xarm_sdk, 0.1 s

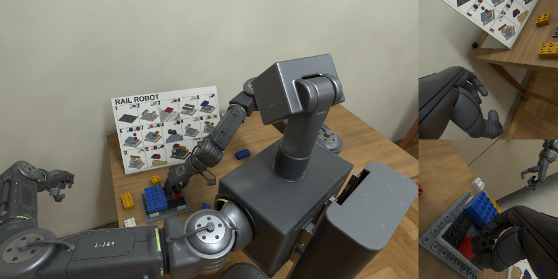R 386 64 65, 24 -8 -97, 41 91 3, 24, tips 11 19 104, 20 57 105, 5 54 105, -9 36 47, -18 35 42. L 573 364 99, 0 0 -100, -64 77 0, 16, tips 14 -20 91, 14 -59 92, 5 -37 63, -8 -34 55, -18 -33 50. Base. Camera -109 395 789, 55 -53 -64, -67 -75 4
right.set_servo_cartesian([386.4, 63.7, 64.7, 178.2, 14.3, 155.1])
right.set_gripper_position(258)
right.move_thumb(11.0, 18.7, 104.4)
right.move_index(19.8, 57.4, 105.1)
right.move_middle(5.2, 54.2, 104.7)
right.move_ring(-8.8, 35.8, 46.8)
right.move_little(-18.3, 34.7, 42.5)
left.set_servo_cartesian([573.0, 364.0, 99.2, -180.0, -0.1, -140.2])
left.set_gripper_position(165)
left.move_thumb(14.4, -19.6, 90.6)
left.move_index(13.9, -59.2, 91.6)
left.move_middle(5.3, -36.6, 62.5)
left.move_ring(-8.4, -33.9, 55.5)
left.move_little(-18.1, -32.9, 50.3)
base.move(0.0, 0.0, 0.0)

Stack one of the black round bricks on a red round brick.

right.set_servo_cartesian([386.8, 63.1, 62.3, 178.3, 14.2, 155.1])
right.set_gripper_position(276)
right.move_thumb(11.1, 18.5, 104.3)
right.move_index(19.8, 58.1, 105.0)
right.move_middle(5.3, 55.0, 104.7)
right.move_ring(-8.9, 36.0, 46.6)
right.move_little(-18.0, 34.7, 42.5)
left.set_servo_cartesian([573.4, 364.3, 99.1, -180.0, -0.1, -140.2])
left.move_thumb(14.4, -19.3, 91.2)
left.move_index(14.0, -58.5, 91.5)
left.move_middle(5.3, -36.5, 62.8)
left.move_ring(-8.4, -33.9, 55.9)
left.move_little(-17.9, -32.9, 50.6)
base.move(0.1, 0.1, 0.0)
